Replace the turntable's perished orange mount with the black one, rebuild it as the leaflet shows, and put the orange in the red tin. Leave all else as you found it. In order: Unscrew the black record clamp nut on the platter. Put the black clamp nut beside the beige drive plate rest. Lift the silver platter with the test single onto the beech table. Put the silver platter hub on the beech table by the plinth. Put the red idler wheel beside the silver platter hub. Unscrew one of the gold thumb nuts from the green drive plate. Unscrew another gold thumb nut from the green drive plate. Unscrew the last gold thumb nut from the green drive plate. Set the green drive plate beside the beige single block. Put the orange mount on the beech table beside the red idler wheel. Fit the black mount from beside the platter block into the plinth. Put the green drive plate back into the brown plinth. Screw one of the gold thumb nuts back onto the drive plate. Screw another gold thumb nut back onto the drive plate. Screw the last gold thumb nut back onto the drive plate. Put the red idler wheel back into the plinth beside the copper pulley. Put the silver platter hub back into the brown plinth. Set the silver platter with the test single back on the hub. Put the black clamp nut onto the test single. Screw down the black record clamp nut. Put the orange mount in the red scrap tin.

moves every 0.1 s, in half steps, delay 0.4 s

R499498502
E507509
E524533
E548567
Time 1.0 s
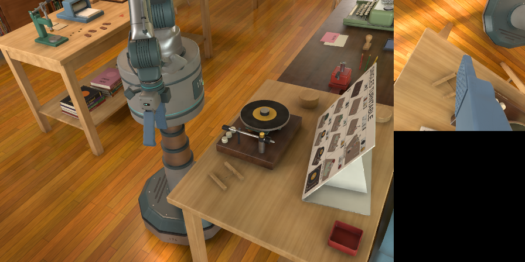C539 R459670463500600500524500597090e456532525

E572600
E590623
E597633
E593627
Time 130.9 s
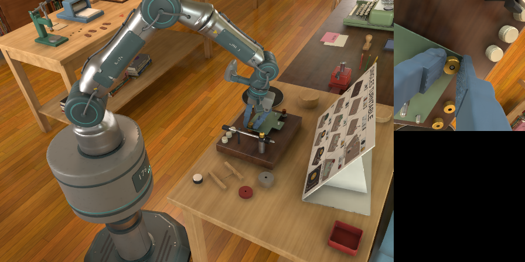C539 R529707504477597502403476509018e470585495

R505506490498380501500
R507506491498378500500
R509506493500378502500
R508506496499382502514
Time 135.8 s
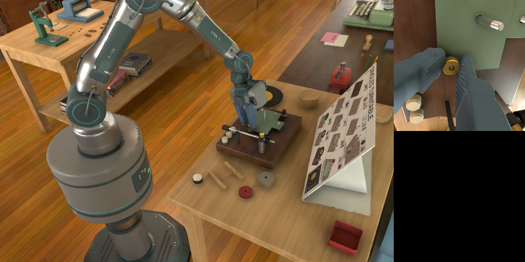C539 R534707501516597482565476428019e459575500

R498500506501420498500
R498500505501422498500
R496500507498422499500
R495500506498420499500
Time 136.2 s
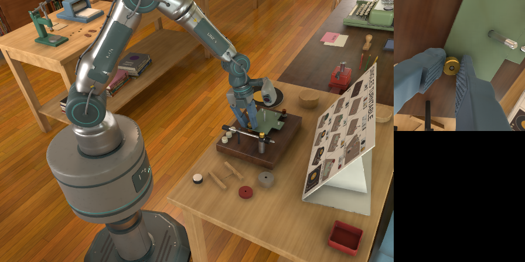C539 R535707503523597493593476472018e457574497

R492500507499418498500
R492502505502412499500
R489502505502408499500
R486502504500398500500
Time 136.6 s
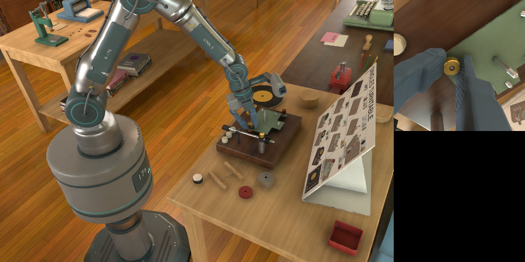C539 R535707504523597505595476520018e456573494

R486502503500386500500
R484502502500380500500
R484502499503378499500
R483502497503378499500
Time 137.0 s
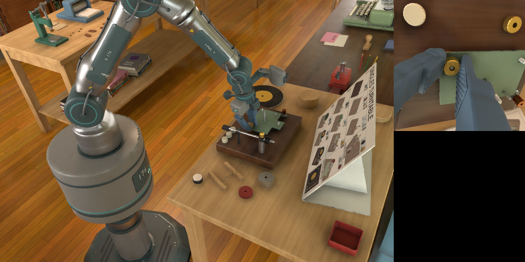C539 R534707506516597518565476573018e458575491

R486502494501378501500
R487502492501378502500
R488502489503378501500
R491502487502380500500
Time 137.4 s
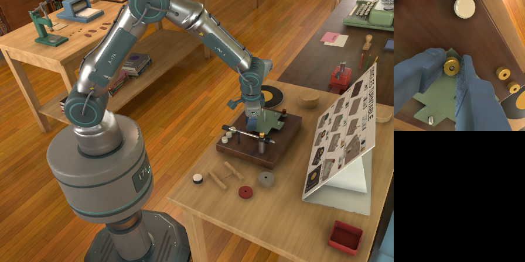C539 R531707506497597523487477596018e464579490

R491502487500380500500
R494502485499378502500
R497502486501378503500
R500502489500378503500
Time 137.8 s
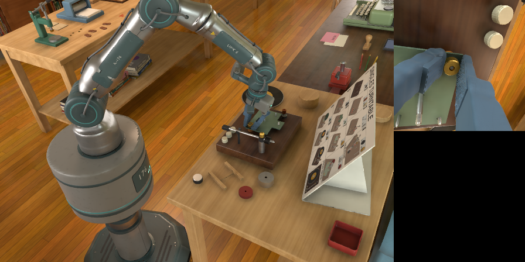C539 R529707505480597512417476550018e469584492

R502502489499378503500
R505502490499378503500
R505502493500378502500
R507502495500378502500
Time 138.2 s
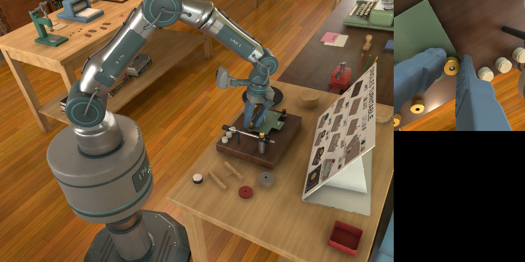C539 R529707502478597492408477467018e469585498

R507502498500382500514
R504502498498418499505
R498500496499468501510
R492500496500532503500
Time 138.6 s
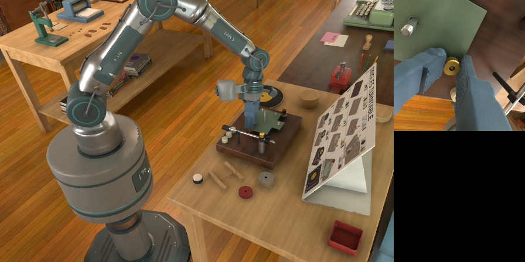C539 R531707501493597478468476408018e465581501

R485504497498586501500
R484498499499614499500
R484502502500620500500
R486502503499622502500
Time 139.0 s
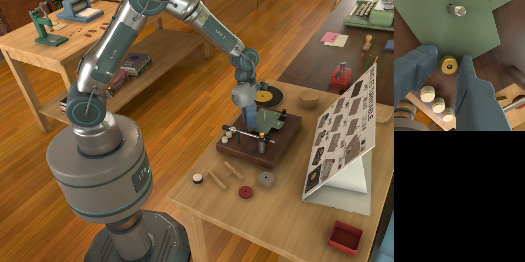C539 R532706500507597477524476406031e461578501

R487502506500622502500
R491502509500622500500
R492502509500622500500
R494502510500622500500
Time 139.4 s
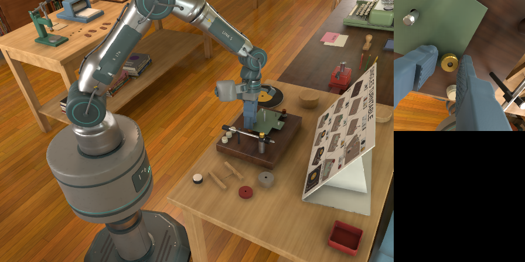C539 R529706500489597479454476414028e465581501

R499502511501622501500
R502502511502622501500
R505502509502622501500
R505502507502622500500
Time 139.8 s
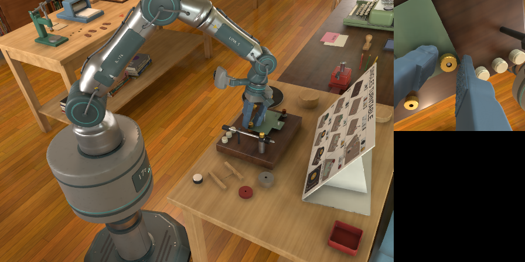C539 R528706503477597498403477492027e469584496

R506502506502622500500
R507502502502622499500
R509502500502622499500
R510502496503622500500
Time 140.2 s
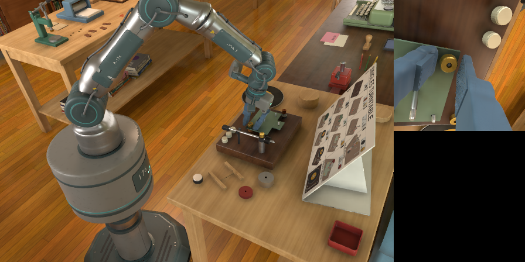C539 R529706506482597515426477563028e467582492

R509502494503622500500
R507500492502612501500
R508496491500600500500
R506496492500592498500
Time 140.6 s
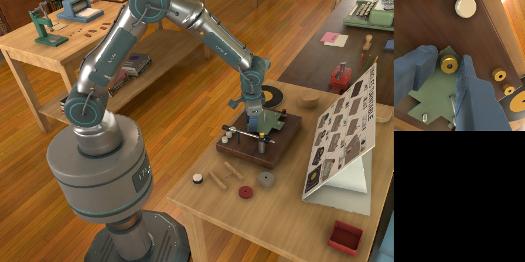C539 R532706507501597523502477597028e462578490

R504496491500588498500
R503498490499582498500
R501500490497580499500
R500500490500580500500
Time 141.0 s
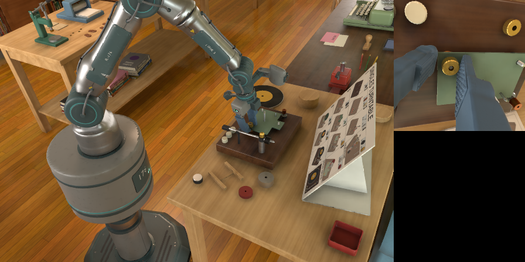C539 R534707506517597516573476564028e458574491

R498500490500580500500
R496500488498584499503
R495498488498590499503
R493498489498594499495
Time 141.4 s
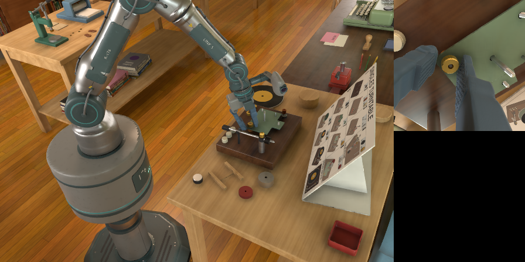C539 R535707503524597501597476502028e456573495

R491500493498568500500
R494500496500530500485
R494502499
R496502499500500500493
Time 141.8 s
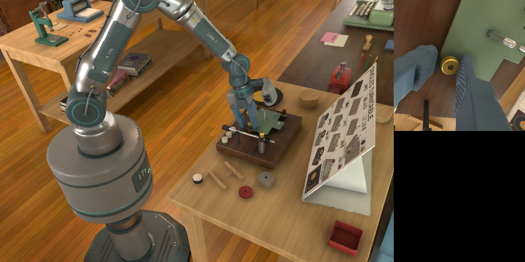C539 R535707502521597488584476451029e457574498

hold
hold
R498502502500458502500
R501500506500416502500
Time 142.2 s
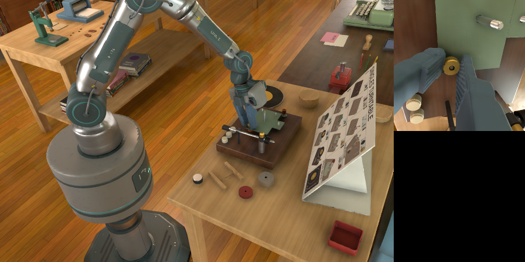C539 R534707501517597482565476428019e458575500

R501500506500406500500
R499500506500414498500
R496500507499420498500
R495500506499422497500
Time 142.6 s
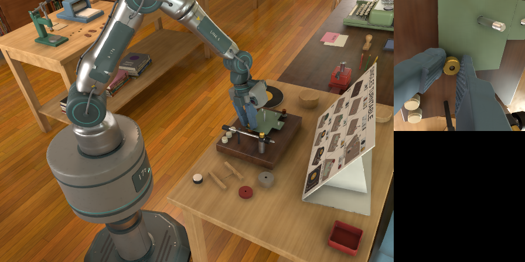C539 R534707502519597486578476443018e457574498

R494500506498422499500
R492500506500420500500
R493500507500418500500
R490502507500414500500
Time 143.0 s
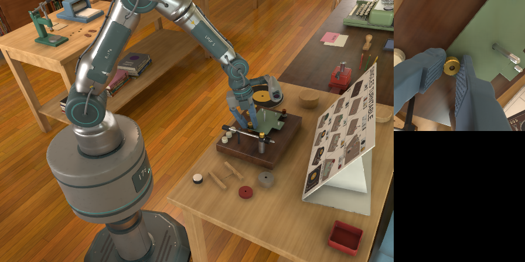C539 R535707503524597500597476499018e456573495

R489502505500408500500
R487502506500396500500
R484502503502386500500
R484502502502380500500
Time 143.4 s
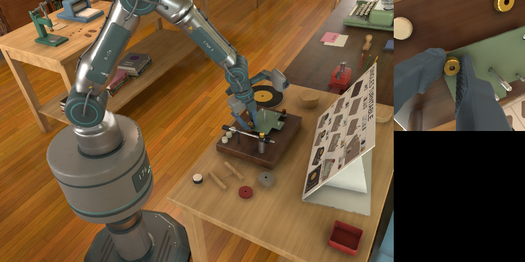C539 R534707505521597512585476547018e457573492

R484502499502380501500
R483502497502380501500
R483502494503378500500
R485502491503378501500
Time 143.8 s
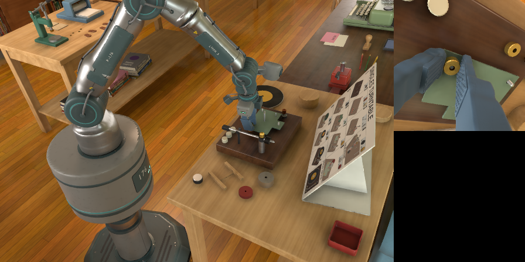C539 R533707506507597522530477593018e461576490

R487502488501378502500
R488502487500378502500
R492502485502378502500
R495502485502380501500
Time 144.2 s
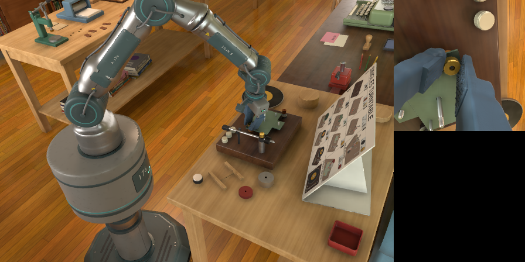C539 R530707506487597519447477581018e466581491

R497502486500380500500
R500502486499378501500
R501502487499378503500
R505502490499378503500
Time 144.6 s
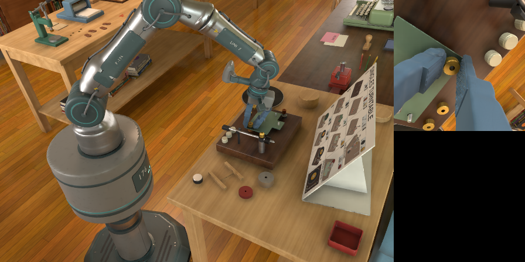C539 R529707504476597502403476509018e469585495

R505502491498378502500
R507502495500378502500
R508502496499382502515
R504502498499418502505
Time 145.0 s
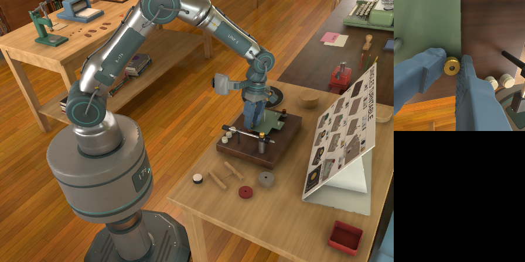C539 R530707501484597483432477431018e467583500

R498500496499468501510
R493498495500532500500
R486502496500586500500
R484502498499614501500
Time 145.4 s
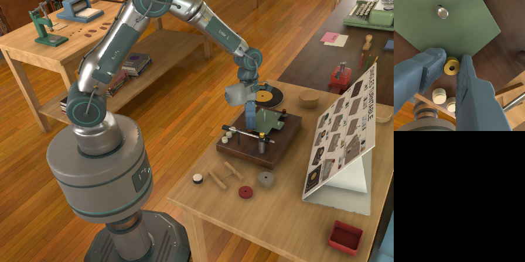C539 R532707500505597477518476405018e461578501

R484502501499622502500
R485502505500622500500
R487502506498622500500
R489502509498622502500
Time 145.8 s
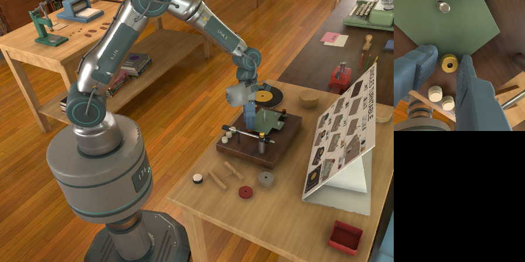C539 R531706500500597477496477403028e463579501

R491502513501620502500
R497502511500620500500
R500502508500622500500
R500502510502622501500
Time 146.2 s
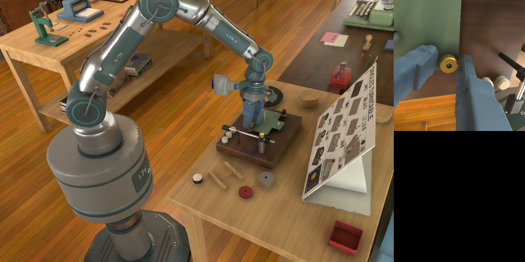C539 R528706502480597488416476451028e468584498

R502502510502622501500
R505502507502622500500
R508502508502622500500
R509502504502622499500
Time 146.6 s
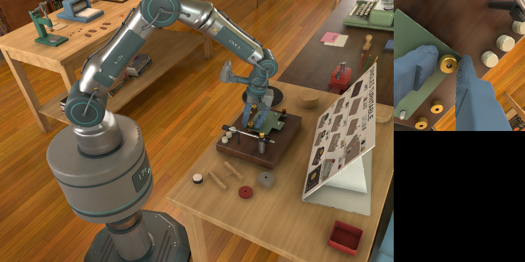C539 R528706505477597505406477524028e469584495

R509502500502622499500
R510502496503620500500
R511502495503620500503
R508502492500614500503
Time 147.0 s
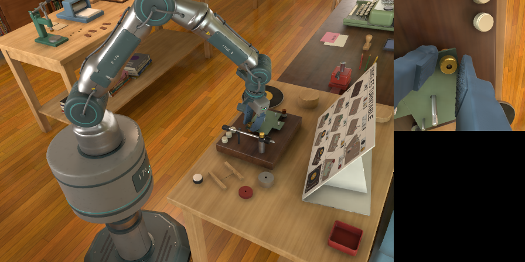C539 R531706507493597522470477592028e464579490

R508498489500604500503
R506496490500582498492
R501498494500544498500
R494498496499514498483
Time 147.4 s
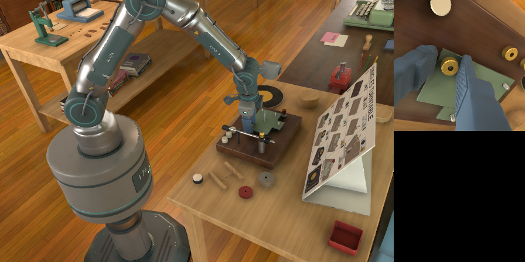C539 R533707507510597522543476587028e460576490

R494500496
R493500499500484500500
R490500502498448501500
R488500503498420501492
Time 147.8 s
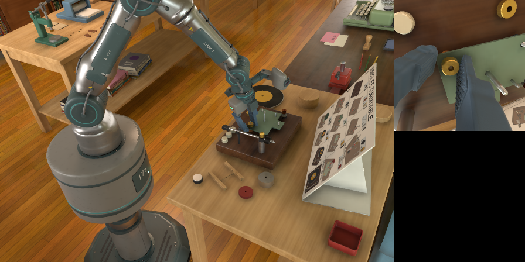C539 R535707505521597512584476548021e457574492

R487500504500400500500
R484500504502386500504
R482502502502380500500
R482502498502380501504
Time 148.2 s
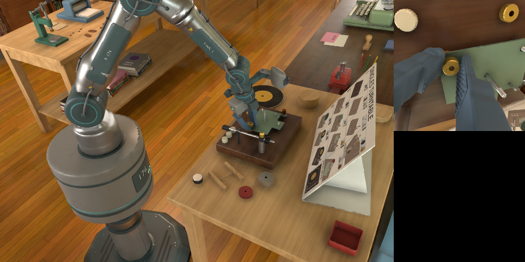C539 R534707505519597515576476561020e457574492

R481502496502378501500
R483502492501378501500
R484502491501378502500
R487502488501378502500
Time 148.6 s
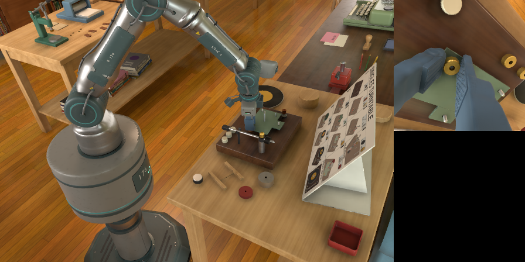C539 R532707506500597523499477597019e463578490

R488502487500378502500
R491502485500380502500
R494502485499380502500
R498502485501378503500
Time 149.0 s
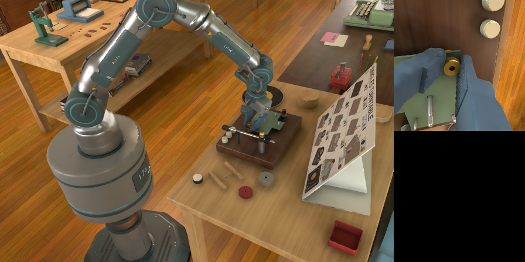C539 R529707505482597514424477560018e468583492

R500502486500378503500
R504502488498378501500
R504502490498378501500
R507502493498378500500
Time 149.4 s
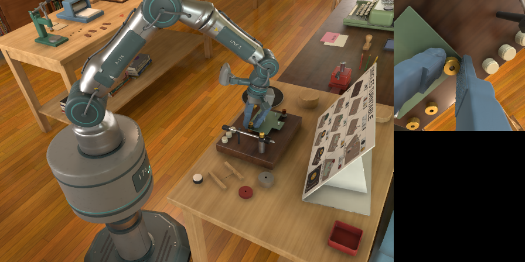C539 R529707503477597497403477490018e469585496

R508500495498378500500
R507500498498380499500
R505496499500414500500
R500492500500462500500
